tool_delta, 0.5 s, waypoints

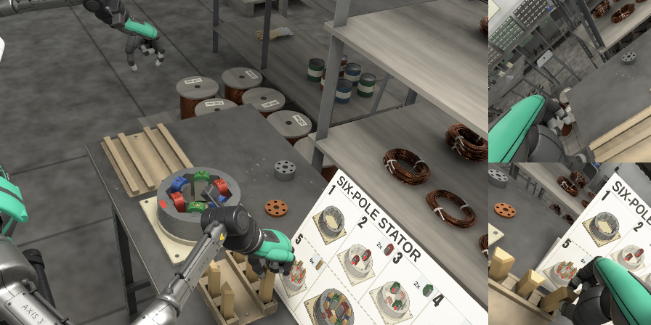R 82 828 705, 0 100 0, 89 0 46, 1, tips 15 36 124, 16 62 125, 6 44 69, -9 40 61, -21 40 55. L -224 675 1257, 0 100 1, -88 0 -48, 33, tips 15 -14 124, 15 -79 126, 7 -44 74, -10 -40 66, -22 -40 59. Camera 1742, 3 62 79, 100 -4 0

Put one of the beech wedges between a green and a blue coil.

R524498394500500519499t501516494i502483494m500500494r499500496l500501496 L500500500500500500501t500501500i500500500m500500499r500500500l500500500
